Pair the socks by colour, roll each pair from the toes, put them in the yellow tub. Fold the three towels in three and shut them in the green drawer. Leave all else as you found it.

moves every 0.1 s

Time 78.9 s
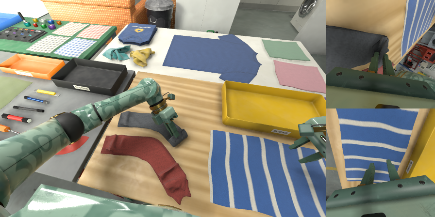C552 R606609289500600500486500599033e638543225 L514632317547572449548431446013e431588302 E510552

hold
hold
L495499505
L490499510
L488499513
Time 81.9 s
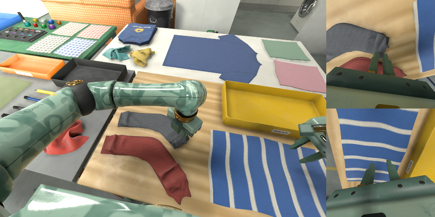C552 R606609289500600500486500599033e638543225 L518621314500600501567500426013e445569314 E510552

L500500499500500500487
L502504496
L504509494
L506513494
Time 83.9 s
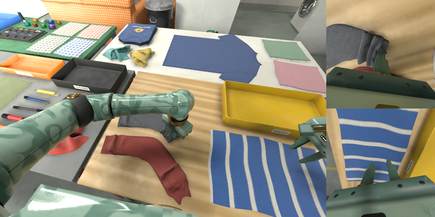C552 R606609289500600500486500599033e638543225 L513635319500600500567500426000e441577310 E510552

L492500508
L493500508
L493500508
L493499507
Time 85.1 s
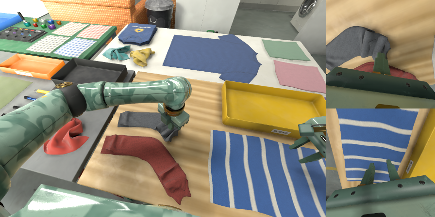C552 R606609289500600500486500599033e638543225 L510625323498600503567503426000e438570314 E510552

L514490484503500503500
L512492487503500502500
L509495490502500502500
L505497494
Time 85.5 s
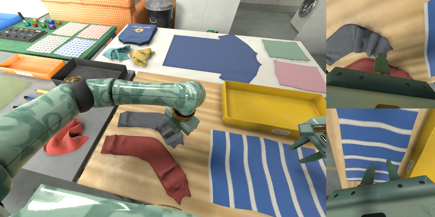C552 R606609289500600500486500599033e637543225 L515622317494600507567509426000e445567315 E510552

hold
hold
hold
L495503505499500499500e493507497
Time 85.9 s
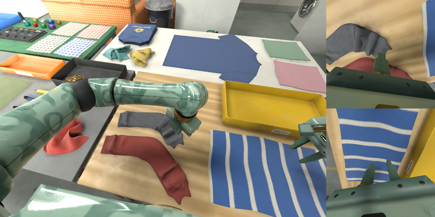C552 R606609289500600500486500599033e637543225 L515622317494600507567509426000e446566316 E510552

L489506511498500498500
L485508515497500498500
L485510516497500497500
L486511515497500497500
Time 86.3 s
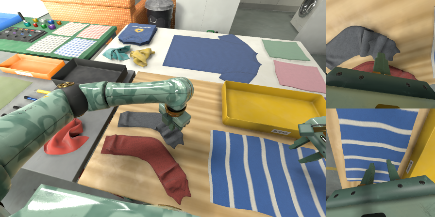C552 R606609289500600500486500599033e638543225 L509626323498600502567503426000e439571314 E510552

L487512513498500498500
L491512510
L494513506500500499500
L497514503
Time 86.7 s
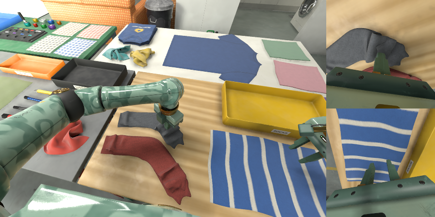C552 R606609289500600500486500599033e638543225 L506632327500600501567501426000e435574312 E510552

L499515501
L499513500500500500500
L500509499
L502505497
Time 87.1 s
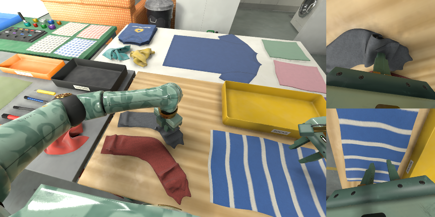C552 R606609289500600500486500599033e638543225 L506637327500600500567500426000e435577310 E510552

L504502495
L508500491
L510500488
L511500488
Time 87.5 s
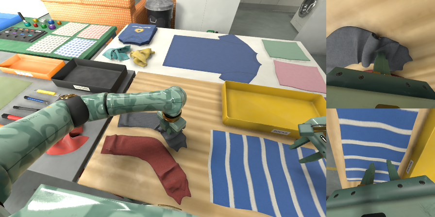C552 R606609289500600500486500599033e638543225 L509637323500600501567501426000e437578310 E510552

L511500488
L511500488
L511500488
L510500488
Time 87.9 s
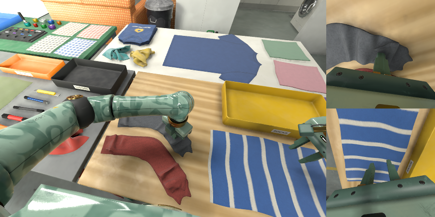C552 R606609289500600500486500599033e638543225 L514637318500600501567501426000e441578310 E510552

L509500489
L507499492
L504497495
L502489498e501498502
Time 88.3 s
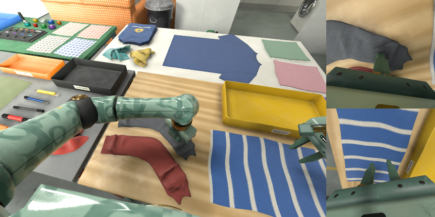C552 R606609289500600500486500599033e638543225 L517636315500600501567501426000e444578310 E510552

L501482499
L501481498
L503484496500500501500
L507486491501500502500
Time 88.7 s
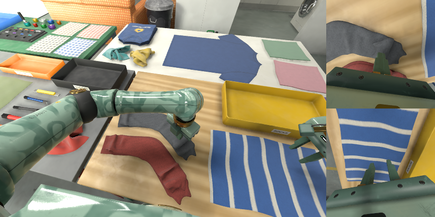C552 R606609289500600500486500599033e638543225 L518628314499600501567501426000e445574312 E510552

L511488487502500502500
L513489485503500502500
L514490485503500503500
L512493487503500503500
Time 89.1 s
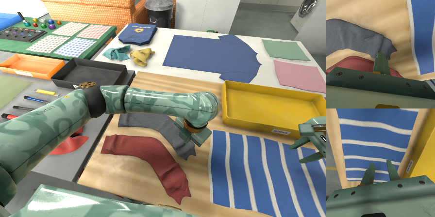C552 R606609289500600500486500599033e638543225 L523623307495600506567507426000e453570313 E510552

L510495489502500502500
L505497494
hold
hold
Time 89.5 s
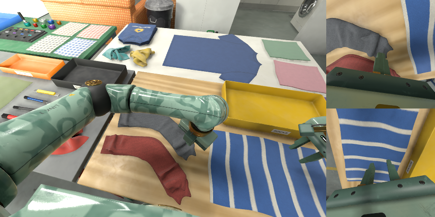C552 R606609289500600500486500599033e638543225 L525622305494600507567509426000e457568313 E510552

hold
L500506496500500500524
L500512493
L500515492501500501500
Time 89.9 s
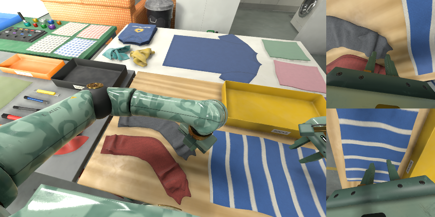C552 R606609289500600500486500599033e638543225 L525626304494600507567509426024e457570312 E510552

L500517491e502514492
L500517492
L500515493501500500500
L500512496
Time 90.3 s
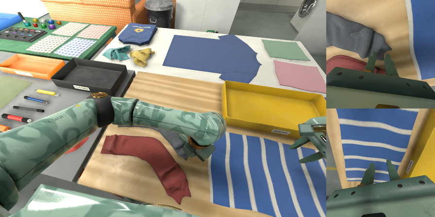C552 R606609289500600500486500599033e638543225 L526633300493599508567511426024e458575309 E510552

L500510499
L499509500
L499508499
L500507500
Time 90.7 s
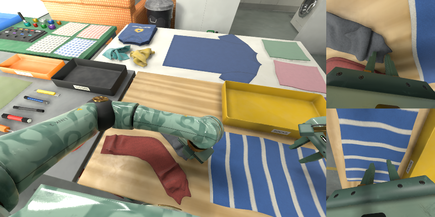C552 R606609289500600500486500599033e638543225 L525637300493599508567511426024e458578308 E510552

L500506500
L500504500
L499505500
hold
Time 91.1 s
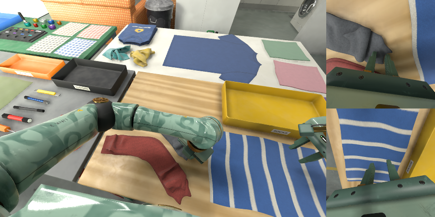C552 R606609289500600500486500599033e638543225 L526638301494599508567511426024e458579307 E510552

hold
L499505500500500501490
hold
L499505500500500501497
hold
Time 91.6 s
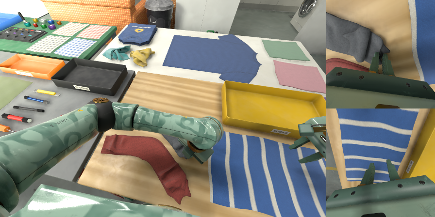C552 R606609289500600500486500599033e638543225 L526638300493599509566511426010e458579307 E510552

hold
hold
L499505500500500500495
L499505500500500500495
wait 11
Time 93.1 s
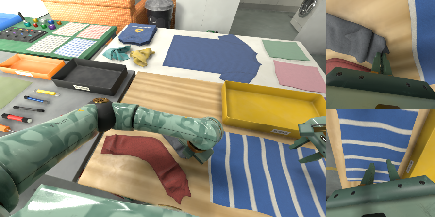C552 R606609289500600500486500599033e638543225 L526638300493599509566511426004e458579307 E510552

hold
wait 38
L498501501498500499500
L498497502496500498500
L498493502495500496500
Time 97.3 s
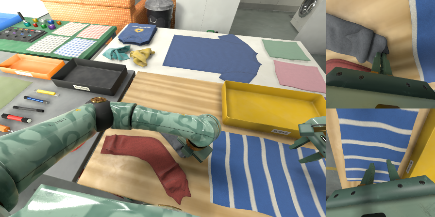C552 R606609289500600500486500599033e637543225 L525637301496600505566507425004e456579307 E510552

L497489502495499495500
L497489503494500495500
L497489504494500494500
L496490505493500493500
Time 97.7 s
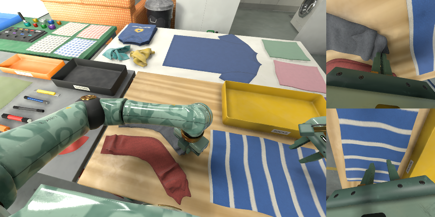C552 R606609289500600500486500599033e637543225 L524632302504600496567494426004e450578309 E510552

L495490506492500493500
L494491507491500492500
L493492507491500491500
L493495508490500491500
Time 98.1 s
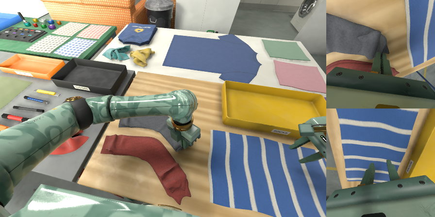C552 R606609289500600500486500599033e638543225 L521629306517597482565476428004e441579309 E510552

L493497508490500491500
L493498508491500491500
L493500508490500491500
L493501508490500491500e488510491
